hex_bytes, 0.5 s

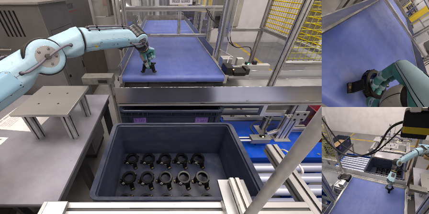R -76 363 899, 21 97 10, 2 -10 99, 5, tips 15 36 124, 24 55 125, 7 57 125, -10 42 56, -22 42 51. Camera 804, 0 59 81, 100 1 0

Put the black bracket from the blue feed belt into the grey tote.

8097AB769800800800FFF800800800800800800800800800800800800800800800
